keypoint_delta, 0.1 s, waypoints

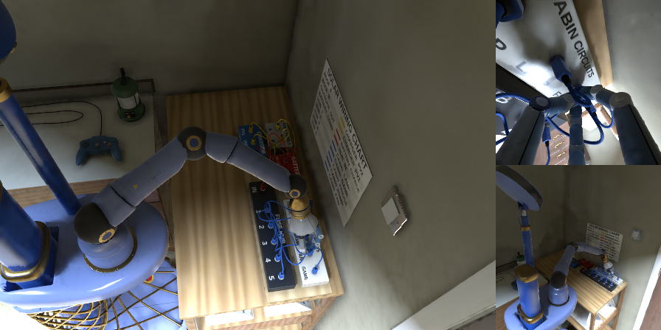R 251 1243 519, 27 87 -41, 59 -49 -64, 3, tips 0 -3 142, 12 3 145, -12 3 145. Base. Camera 2098, 3 83 56, 100 -4 0

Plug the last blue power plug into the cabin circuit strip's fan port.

R499501499504498498498503503t500506497i483494491m517495491 B500500500
